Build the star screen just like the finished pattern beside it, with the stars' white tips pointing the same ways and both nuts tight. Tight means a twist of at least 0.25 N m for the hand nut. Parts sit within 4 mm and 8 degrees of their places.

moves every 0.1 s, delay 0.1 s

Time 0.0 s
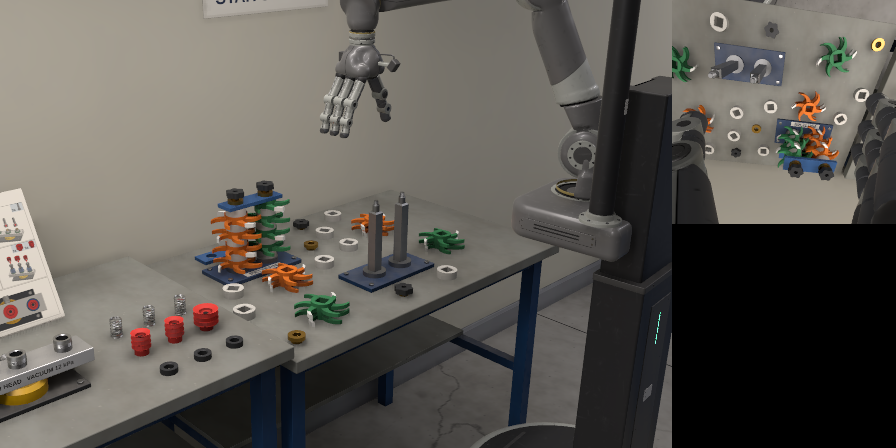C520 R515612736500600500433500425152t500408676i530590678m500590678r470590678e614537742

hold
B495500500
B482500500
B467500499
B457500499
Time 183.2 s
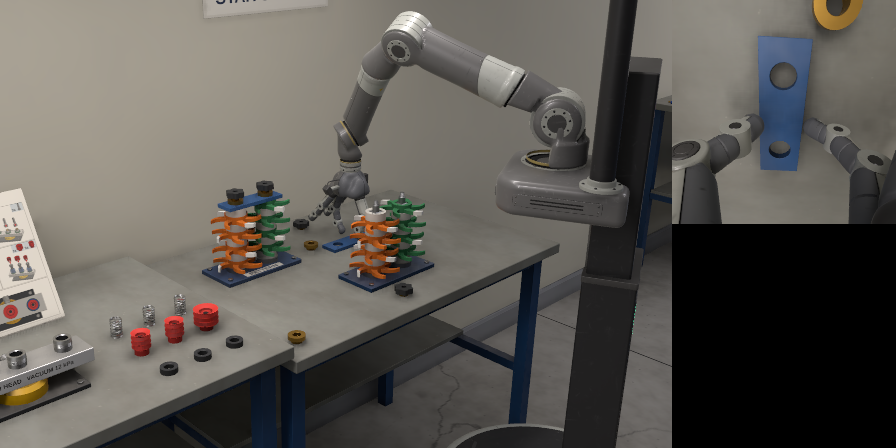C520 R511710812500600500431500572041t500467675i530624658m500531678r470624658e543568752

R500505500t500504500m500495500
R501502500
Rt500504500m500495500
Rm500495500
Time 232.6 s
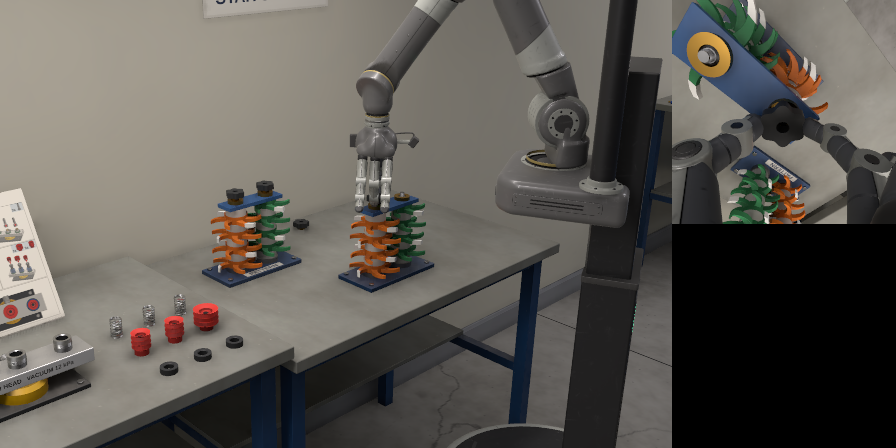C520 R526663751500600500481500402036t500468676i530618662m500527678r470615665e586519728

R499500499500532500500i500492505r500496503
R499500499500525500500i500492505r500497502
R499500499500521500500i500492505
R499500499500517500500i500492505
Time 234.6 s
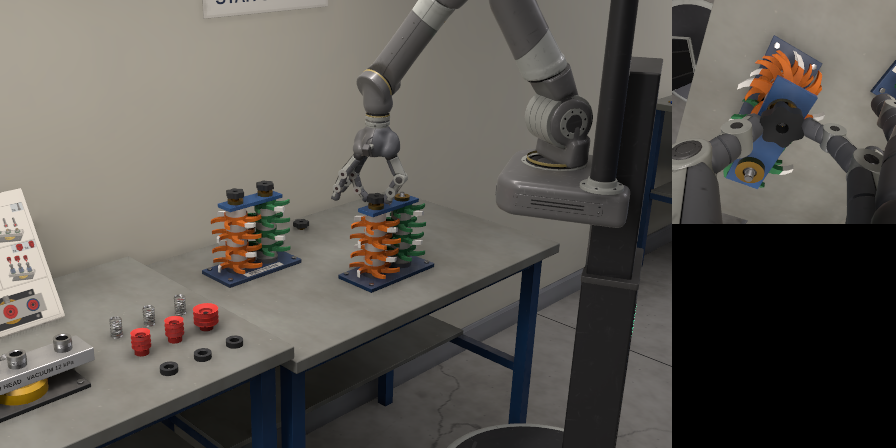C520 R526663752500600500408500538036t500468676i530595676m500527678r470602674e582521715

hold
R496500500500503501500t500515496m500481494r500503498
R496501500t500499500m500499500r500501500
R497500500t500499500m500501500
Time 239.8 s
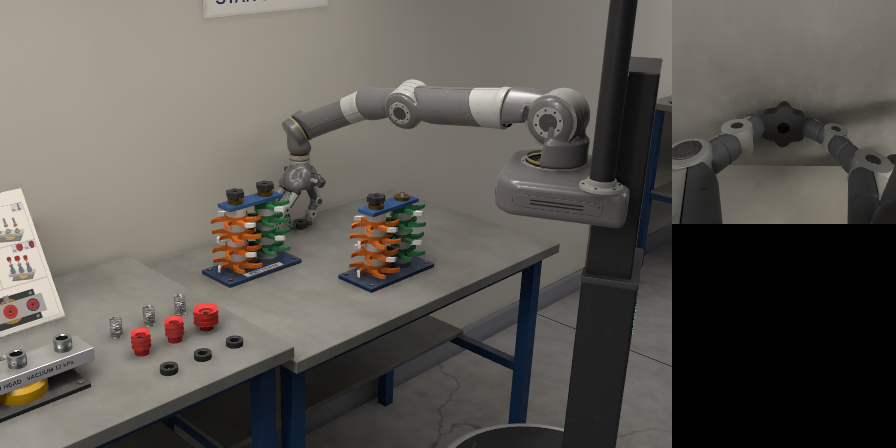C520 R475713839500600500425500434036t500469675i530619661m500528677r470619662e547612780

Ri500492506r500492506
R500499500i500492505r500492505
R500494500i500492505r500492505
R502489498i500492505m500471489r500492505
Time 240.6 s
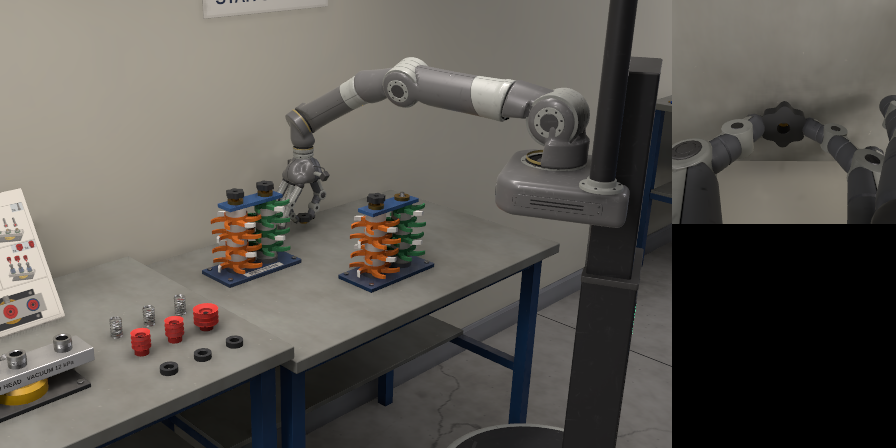C520 R478706835499600500425500434036t500469675i530600674m500528678r470600674e546598777

R523482475499505499500
R527481472499507499500i500497501r500499500
R529478468500510499500
R532476466500513499500
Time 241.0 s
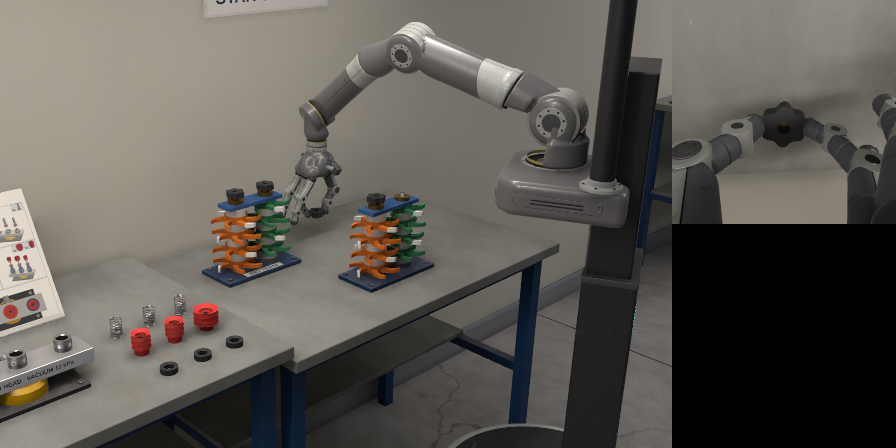C520 R489698824499600500419499441036t500469675i530595676m500528678r470597676e547575768

R532474466499515499500r500498501
R532474467499516499500
R532474468499517499500e514462470
R532474467499517499500
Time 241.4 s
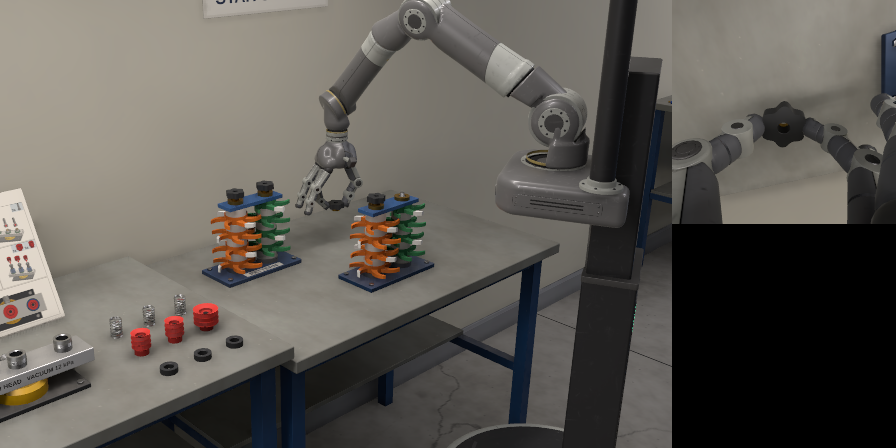C520 R503687809499600500408499461036t500469675i530594676m500528678r470595676e553554757

R532473467499517499500
R532473468499517498500
R531474468499516498500
R531474468499516499500
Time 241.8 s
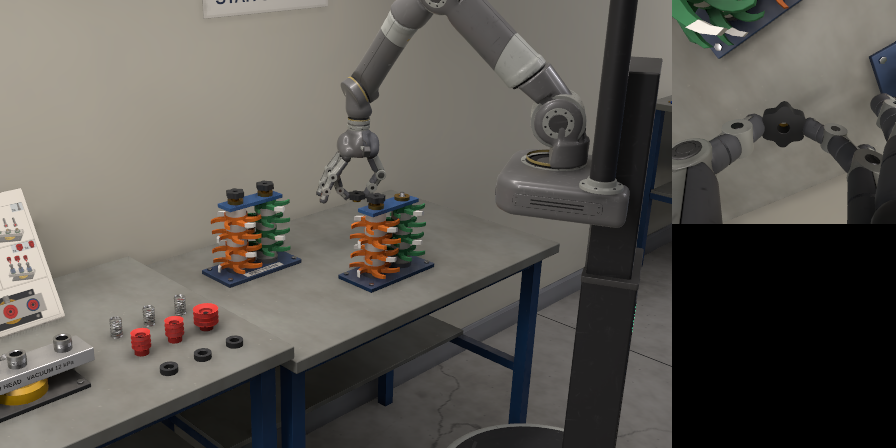C520 R517675795499600500401499486036t500469675i530594676m500528678r470595677e562537744

R532474467499516499500
R532475467499516499500
R531476467499516499500
R530478469499516498500
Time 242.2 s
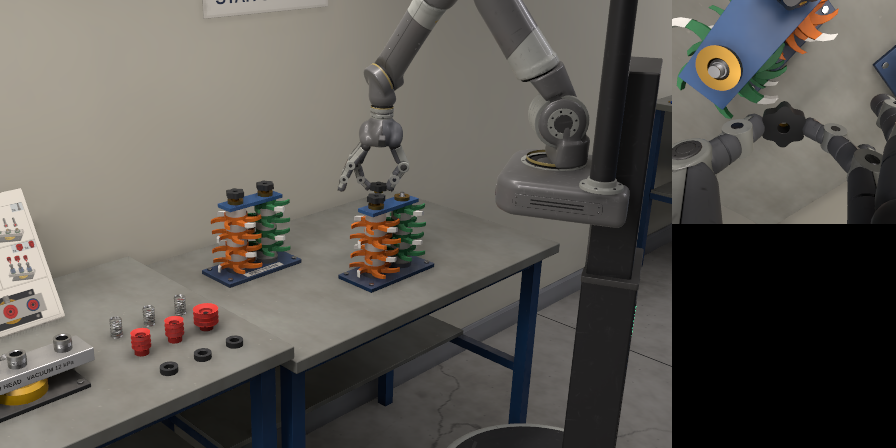C520 R531664781498600500401498510036t500469675i530594676m500528678r470595677e577524732

R527482472499514498500e534484482
R522488478499511499500e527489488
R514496485499507499500
R508500492500504499500
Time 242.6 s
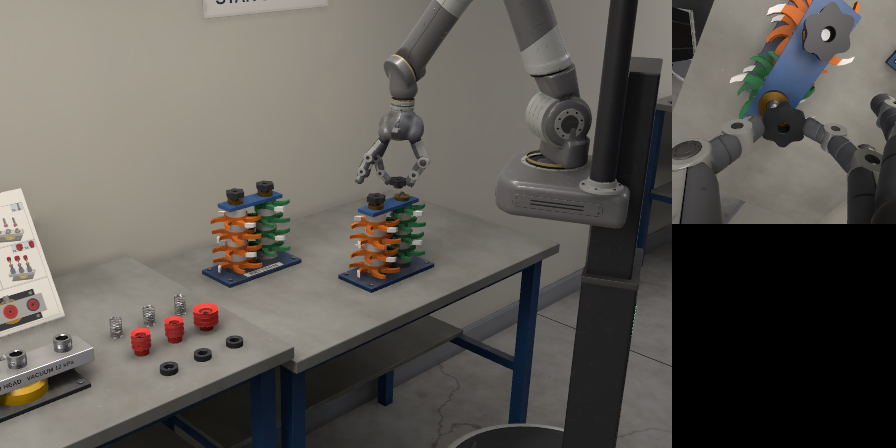C520 R541657770498600499404498528036t500469675i530594676m500528678r470595677e593516725

R503501497500502499500
hold
hold
R500503501
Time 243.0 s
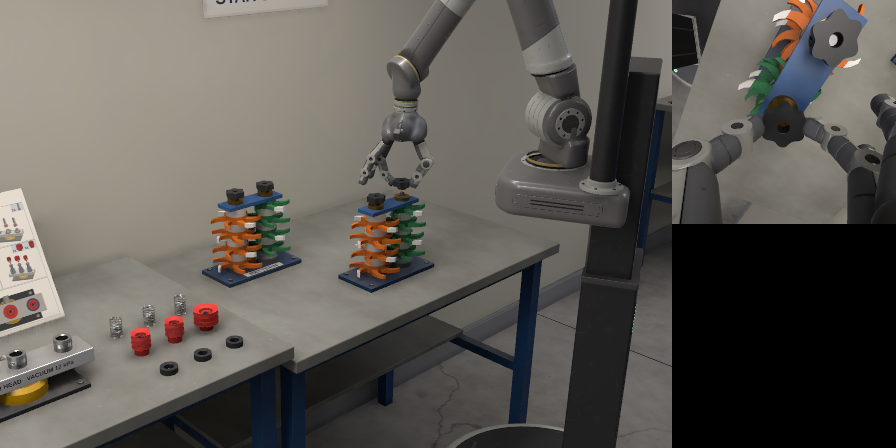C520 R543658768498600499405499532036t500469675i530594676m500528678r470595677e595515724

R501506501
R501506501499500500500
R500505501
R500504501
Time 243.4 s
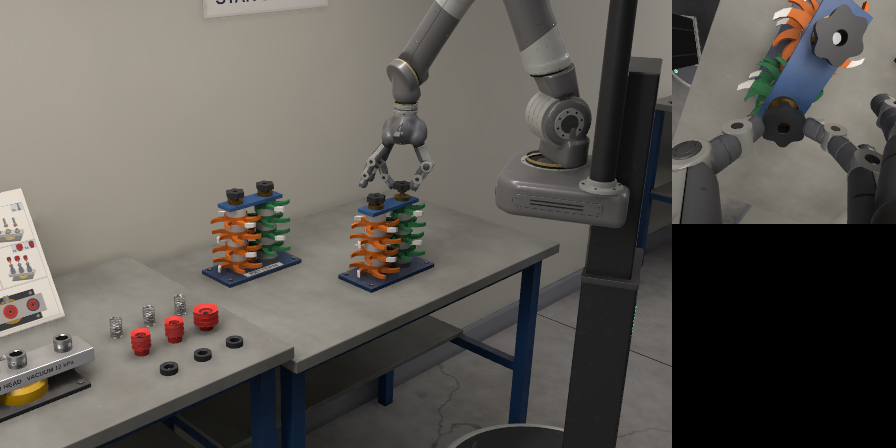C520 R544660768499600498405499532036t500469675i530594676m500528678r470595677e592516725

R500504500
hold
hold
R500501500
hold
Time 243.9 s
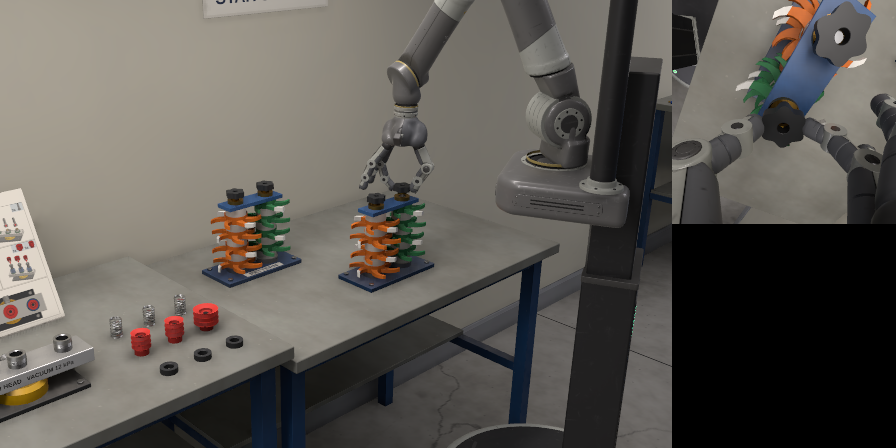C520 R544661768499600498405499532036t500469675i530594676m500528678r470595677e591517725

R500501500500502500500t500522493i500501500m500467487
R500501500500511500500t500525491m500464484
R500500499500523500500m500463483
R500500499500537500500i500499500
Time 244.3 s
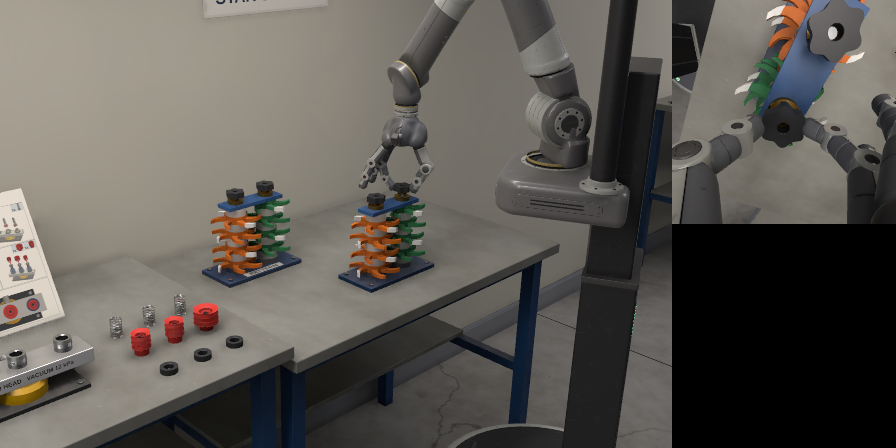C520 R544661768498600499410499543035t500469675i530595676m500528677r470595677e591517725

R500501499500546499500
R499500498500550499500e489505481
R499500498500550499500t500519494m500471489
R498501498500550500500t500507498m500490497
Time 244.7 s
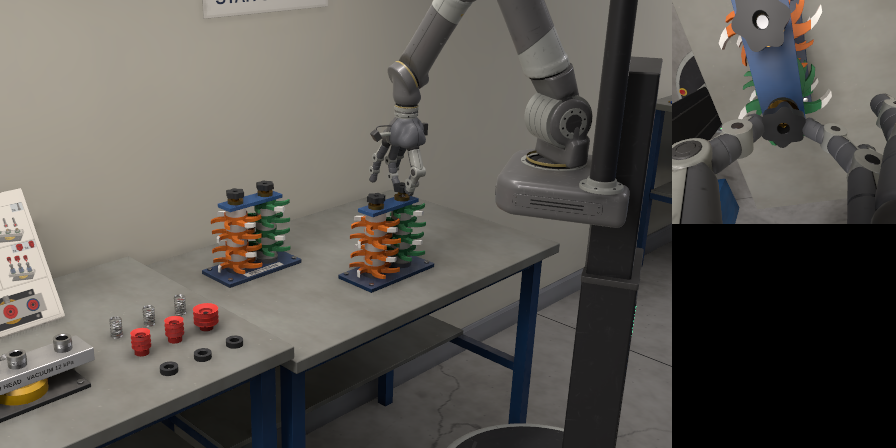C520 R544661768499600500458500591035t500469675i530594676m500528677r470595677e588518719

R498501499500549500500t500499500m500501500
R498500499500541500500t500498500m500502500
R497501500500529499500t500496500m500502500e488509483
R498501504499515499500t500496500m500503500
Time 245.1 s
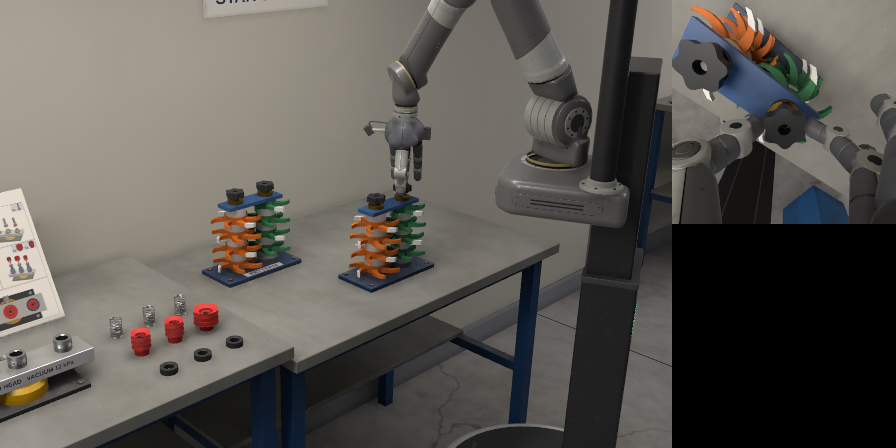C520 R543661768499600501523500597041t500467675i530594676m500531678r470595677e584521711

R496501510499502500500t500494500i500514493m500505500r500515492
R490501520500496500500t500494500i500517491m500505500r500519490
R486501528500494500500t500495500i500521488r500519489
R490501529500493500500t500499500i500518488r500514490
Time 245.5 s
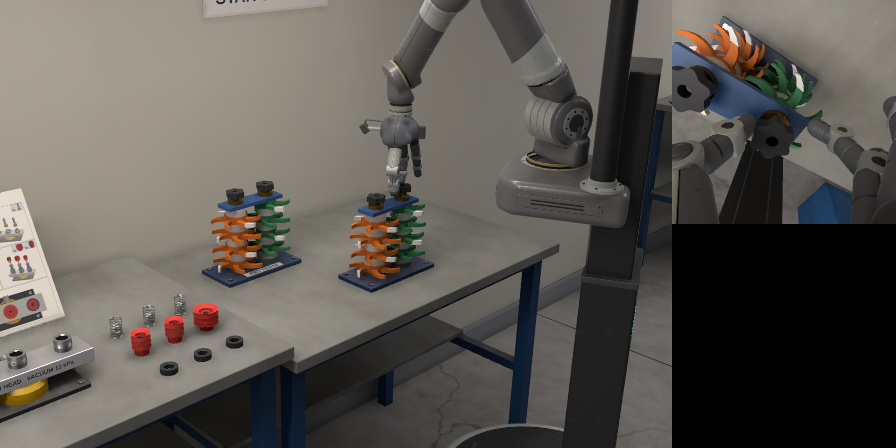C520 R540661773500600500527500596055t500458676i530607670m500536678r470609669e578524711

R499500527500493500500t500502500i500514490r500509493
R510499523501493500500t500504500i500508493
R518500517501493500500t500505500i500504496r500505496
R524501508500492500500t500505500i500503497r500505496
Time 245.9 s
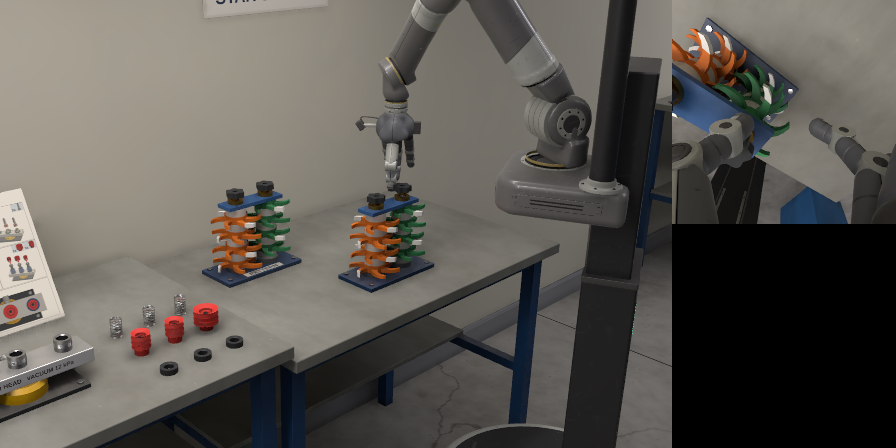C520 R540662784500600500518500598055t500458676i530621660m500537678r470619662e573526718

R527501498500492500500i500505496r500505496
R523501487500492500500r500504496
R515501479500492500500t500496501
R506501475500493500500t500493501i500501499
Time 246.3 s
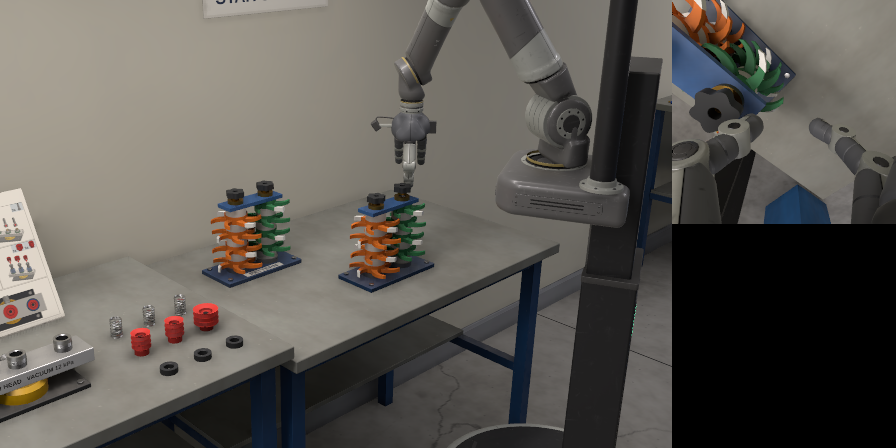C520 R550662783500600500508500600046t500467675i530624657m500537678r470623658e579522721

R497501473500493500500t500490501
R485501475500493499500t500487502e502500486
R476501481501493500500t500487502e494504486
R470500490501494500500t500491501e490506491
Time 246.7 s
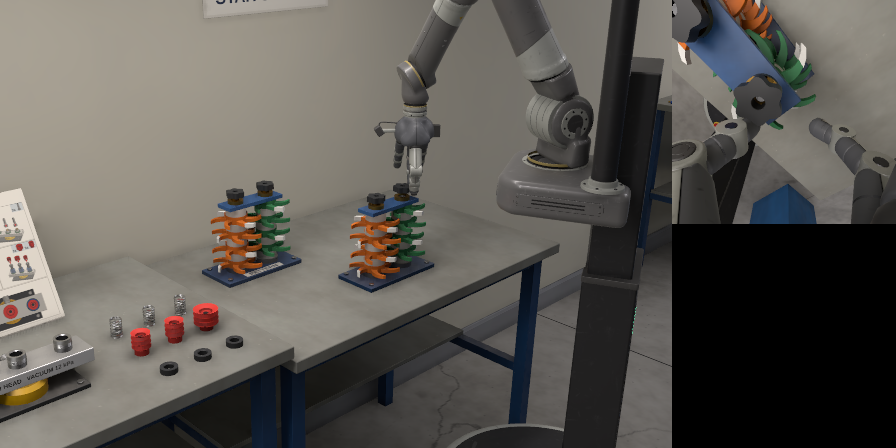C520 R549662773500600500497500600054t500459676i530625657m500537678r470624657e584520718

R473500499500495500500e487507497
R477500506499494500500t500501500e485508501
R479500511500494501500t500504500
R483500517500494501500t500506500
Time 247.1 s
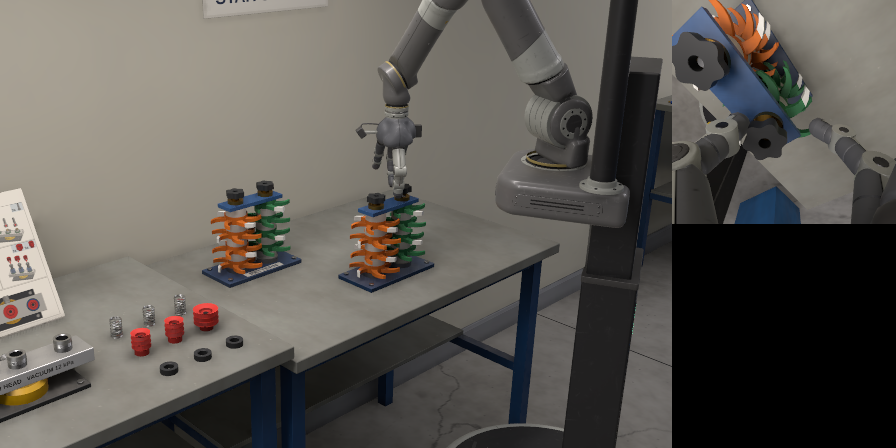C520 R538662773501600500488500599062t500452677i530625657m500537678r470624657e579523715

R490500523500493500500t500508499
R501500525500493500500t500509499
R510500523500493501500t500510499
R519500516500493501500t500508499
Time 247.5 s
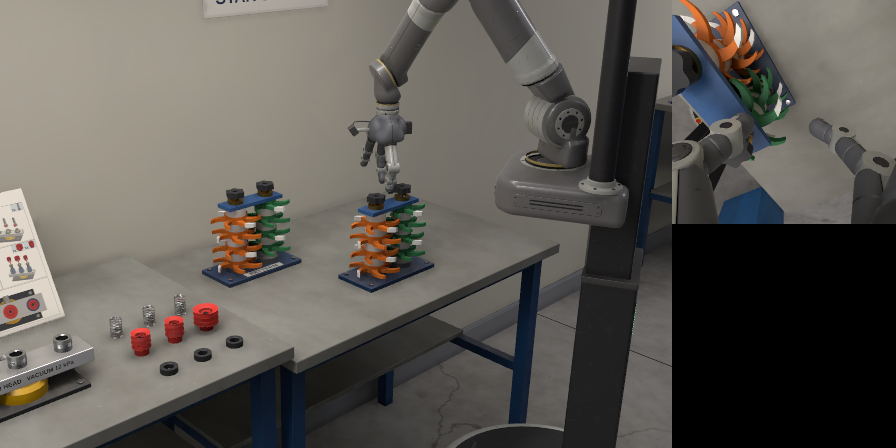C520 R534662782500600500479501598055t500459676i530625657m500537678r470624657e574526720

R525500508500492500500
R524500497501492500500t500499500
R521501488501492500500t500496501
R515501481500493500500t500494501
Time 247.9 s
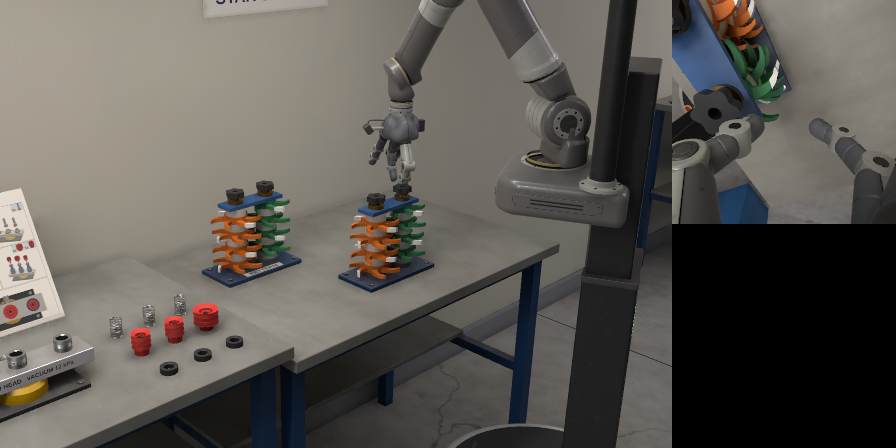C520 R543662784500600500469500595045t500468674i530625657m500537678r470624657e578523725

R507501475500493500500t500492502
R496501472500493499500t500489502
R486500473500494499500t500488502
R476500477500494500500t500488502
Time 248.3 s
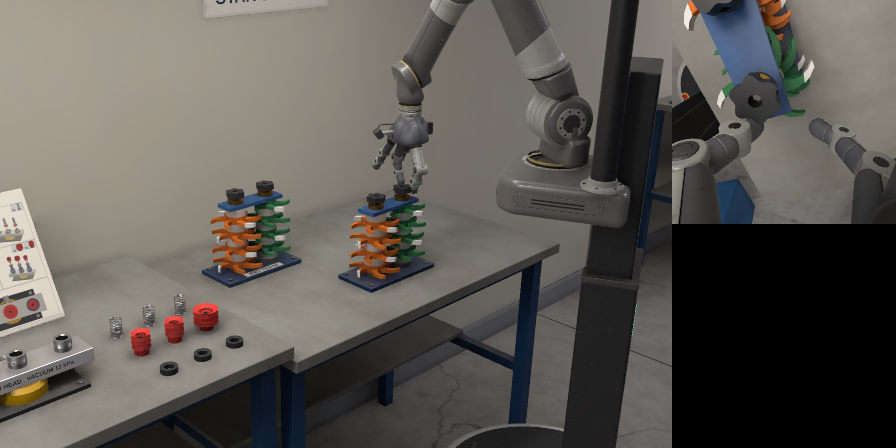C520 R547662776501600500459500591050t500463676i530625657m500537678r470624657e584520723

R472501486500494501500
R475501496500494500500
R477500504500494500500t500503499
R478499510500494501500t500506499
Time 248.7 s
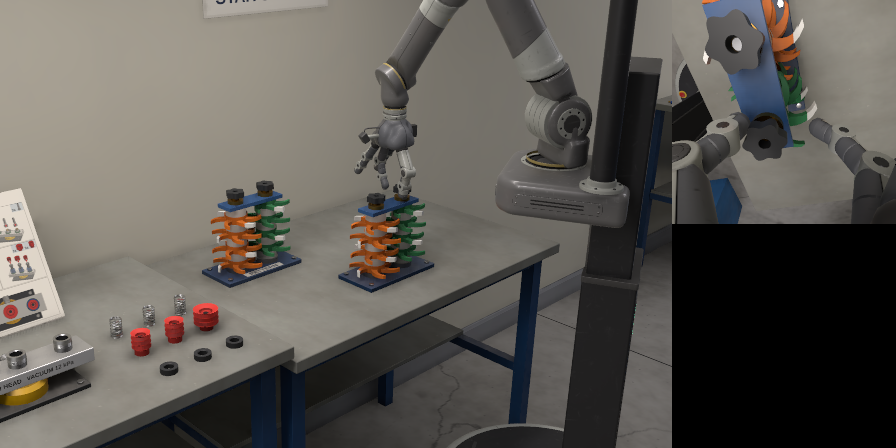C520 R537663770501600500450500587061t500452677i530625657m500537678r470624657e582521719

R482500517500494501500t500508499e485509505
R491500523500493500500t500509499
R500500525500493500500t500509499
R511500523500493501500t500507499
